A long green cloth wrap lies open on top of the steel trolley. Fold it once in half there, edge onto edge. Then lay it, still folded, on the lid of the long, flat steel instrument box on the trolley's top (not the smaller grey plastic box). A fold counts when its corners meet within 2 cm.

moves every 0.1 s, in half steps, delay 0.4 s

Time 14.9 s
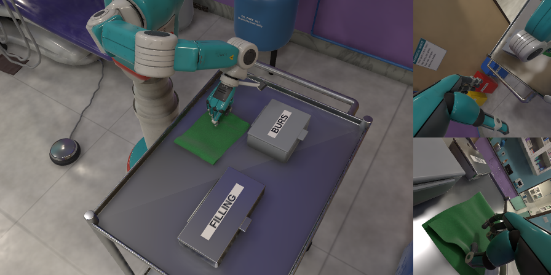C554 R503676390494600492443490418017t510513572i511549573m504529549r493527542l485526539e470623391 L519623444500600500417500555064t510508581i514431582m503430583r492430580l481431568e523608500

R502500507
R510500519
R519496530
R524488537e531488535
R519474530498500499500e525478535
R507452517497498497500e504468522
R488448489497496492500e479460503
R466460457493496483500e450462478
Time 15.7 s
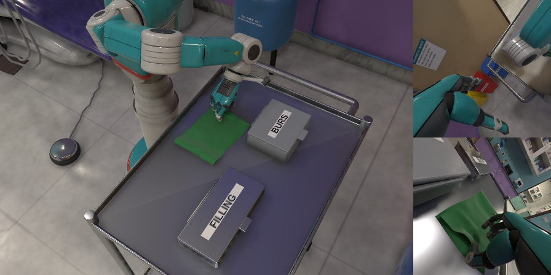C554 R507675395494600492443490418017t510513572i511549573m504529549r493527543l485526539e475623395 L519623444500600500417500555064t510508581i514431582m503430583r492430580l481431568e523608500

R450476435492494479500
R444488427490492478500
R444496427490492478500
R447504433490494478500
R455506445492494482500e429530462
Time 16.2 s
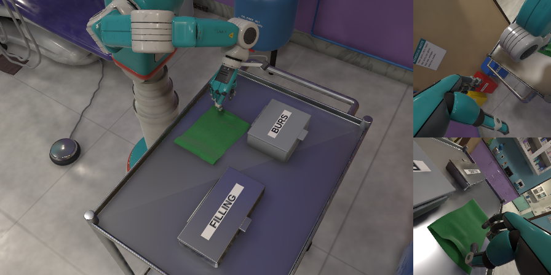C554 R503665389505599487445492417017t510513572i511549573m504529549r493527543l485526539e465613393 L519623444500600500417500555064t510508581i514431582m503430583r492430580l481431568e523608500

R468504461495496488500e448536471
R480502477495498493500e470528482
R491500492
hold
hold
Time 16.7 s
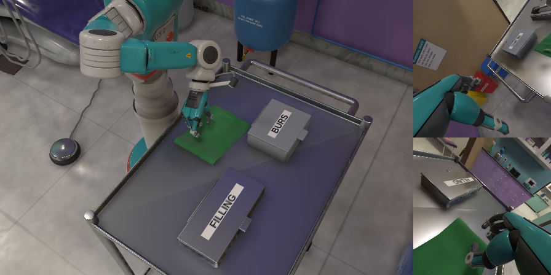C554 R492665372523596481449495414017t510513572i511549573m504529549r493527543l485526539e445618382 L518623444500600500417500555064t510508581i514431582m503430583r492430580l481431568e523608500

hold
hold
hold
R500498503
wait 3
R496516502
R492534501500502500500
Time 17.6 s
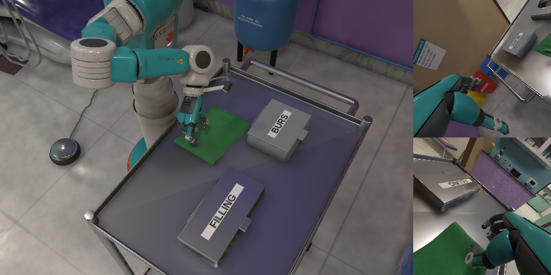C554 R491665371524595480449495414017t510513572i511549573m504529549r493527543l485526539e443619381 L518623444500600500417500555064t510508581i514431582m503430583r492430580l481431568e523608500

R490544499501502498500e502532489
R490546499501502498500e499542486
R490540499504502498500e501536490
R494530500505502497500e498524493
R499526502507500495500e495524493
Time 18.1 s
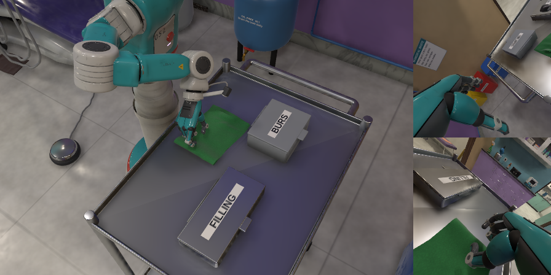C554 R490671371524595480449495414017t510513572i511549573m504529549r493527543l485526539e444623380 L518623444500600500417500555064t510508581i514431582m503430583r492430580l481431568e523608500

R499522502507500495500
R499512502
hold
R499504502
hold
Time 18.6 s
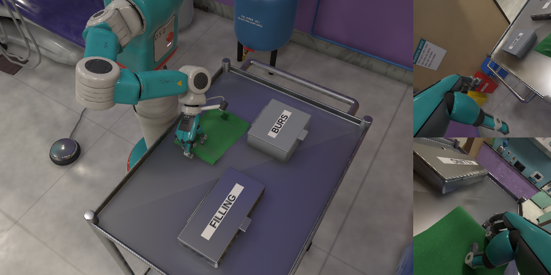C554 R489680370527595485448501415016t511513572i511549573m504529549r493527543l485526539e442630378 L518623444500600500417500555064t510508581i514431582m503430583r492430580l481431568e523608500

Rt500505501i500496501r500499501
hold
Ri500496501
Ri501496501
Ri500496501
Rt499501501i500496501
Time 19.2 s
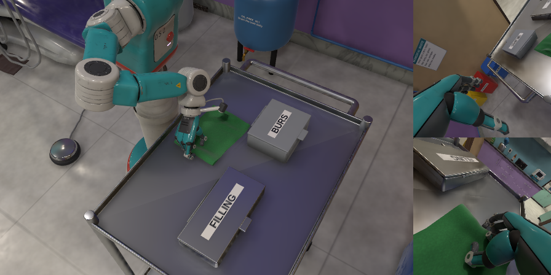C554 R489680371527595485448502415012t511516572i511546572m504529549r493527543l486526539e442630378 L518623444500600500417500555064t510508581i514431582m503430583r492430580l481431568e523608499

Rt499497501i500496501
Ri500496501
Ri501496501
Ri501496501
Ri500496500
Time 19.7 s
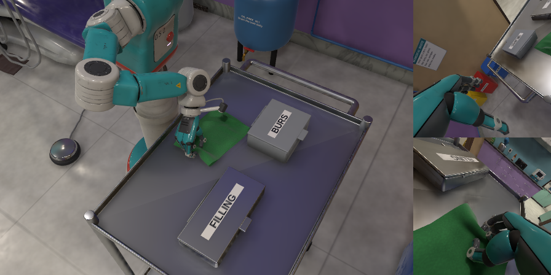C554 R489680371527595485448502415007t512518571i512541573m504529549r493526544l486526539e442630378 L518623444500600500417500555064t510508581i514431582m503430583r492430580l481431568e523608499

Ri500496500
Ri500496500
Ri501496499
Ri501496499
Rt500506500i501496498
